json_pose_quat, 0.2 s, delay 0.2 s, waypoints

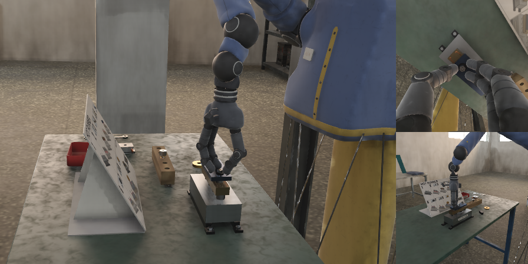R 635 277 155, 0 1 -100, 50 -86 -1, 16, tips 0 -20 176, 15 19 178, -15 18 178. Base. Camera 1184 1356 604, -39 -88 -29, -92 39 5
{"arm": {"position": [0.635, 0.277, 0.155], "rotation": [0.004, -0.965, -0.261, -0.002], "gripper": 0.016, "thumb": [0.000, -0.020, 0.176], "index": [0.015, 0.019, 0.178], "middle": [-0.015, 0.018, 0.178]}, "base": [0.000, 0.000, 0.000]}

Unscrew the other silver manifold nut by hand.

{"arm": {"position": [0.637, 0.278, 0.155], "rotation": [0.002, -0.986, 0.169, -0.002], "thumb": [0.000, -0.021, 0.177], "index": [0.015, 0.018, 0.178], "middle": [-0.015, 0.018, 0.177]}}
